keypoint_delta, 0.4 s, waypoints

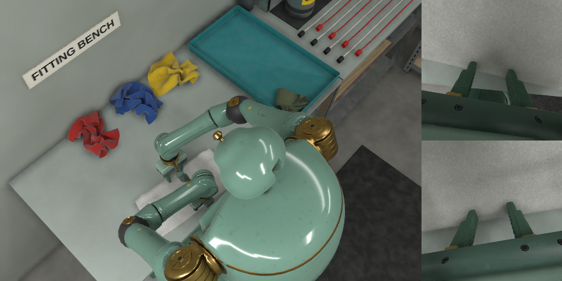R -129 1548 727, 7 100 -7, -75 0 -66, 48. L -25 1547 611, -5 100 7, 75 -1 66, 48. Base. Camera 2330, 1 87 49, 100 -1 0

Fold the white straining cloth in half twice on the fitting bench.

R497507497499501501499501501 L497509500498501501498500500 B500500500
